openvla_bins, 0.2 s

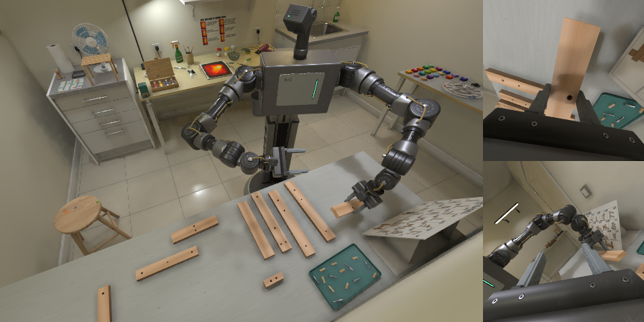R 239 0 841, 100 -5 2, 5 97 -25, 70. L 497 203 985, -32 65 69, 41 75 -52, 47. Base. Camera 975, -2 -69 -73

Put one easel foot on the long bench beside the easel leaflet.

128 128 128 128 128 128 163 149 149 136 127 154 107 88 128 128 128
